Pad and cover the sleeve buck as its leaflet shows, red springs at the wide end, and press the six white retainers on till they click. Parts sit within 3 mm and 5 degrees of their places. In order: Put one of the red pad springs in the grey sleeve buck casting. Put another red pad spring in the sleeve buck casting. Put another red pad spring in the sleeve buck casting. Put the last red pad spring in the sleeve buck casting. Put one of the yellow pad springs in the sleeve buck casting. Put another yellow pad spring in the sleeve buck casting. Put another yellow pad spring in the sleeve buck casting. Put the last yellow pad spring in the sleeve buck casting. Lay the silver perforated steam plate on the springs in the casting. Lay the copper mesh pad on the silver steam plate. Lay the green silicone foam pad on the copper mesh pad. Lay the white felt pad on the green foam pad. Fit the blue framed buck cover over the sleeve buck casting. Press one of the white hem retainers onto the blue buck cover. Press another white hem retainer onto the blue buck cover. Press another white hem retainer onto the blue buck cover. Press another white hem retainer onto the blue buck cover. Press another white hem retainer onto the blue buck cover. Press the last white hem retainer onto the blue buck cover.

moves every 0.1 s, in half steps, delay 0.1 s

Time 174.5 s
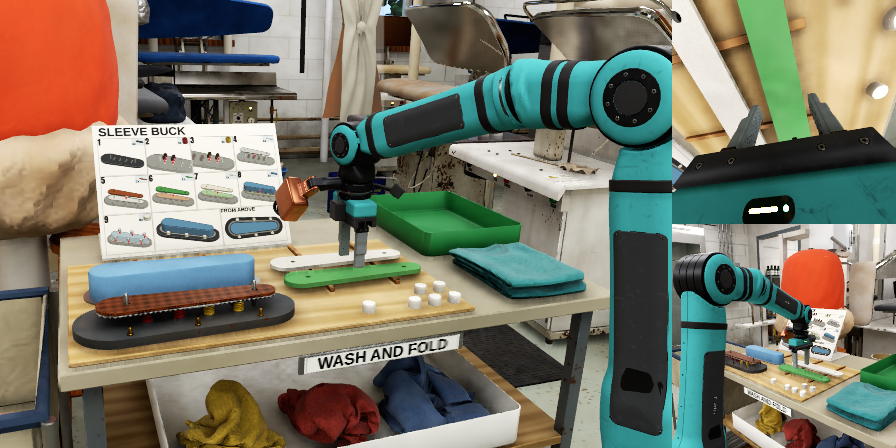C516 R512610551500600500537500407065

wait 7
R500498496
R498498495
hold
hold
hold
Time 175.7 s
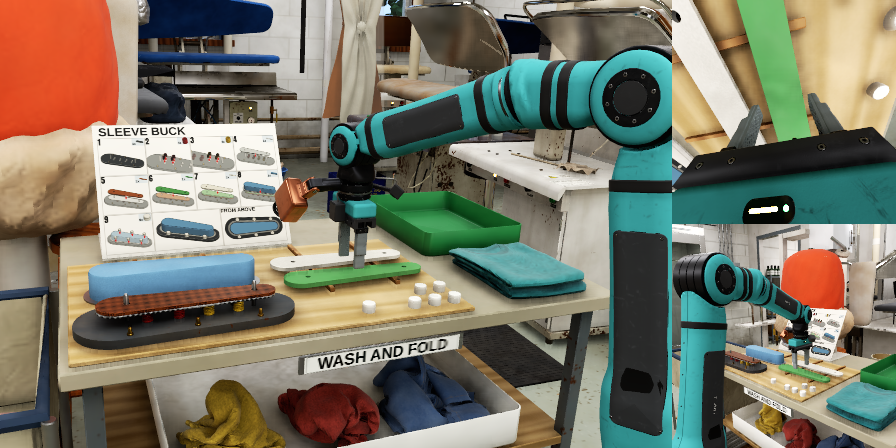C516 R512611551500600500537500407065

R501512498
R501528496
R501540496
R501540498
R501526498
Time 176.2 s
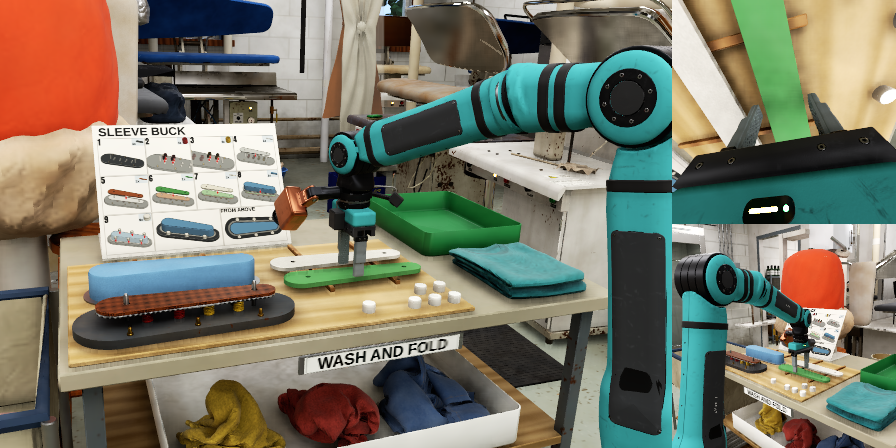C516 R512616551500600500537500407065

R501512498
R501502498
R501498498500502500484
hold
R501498498
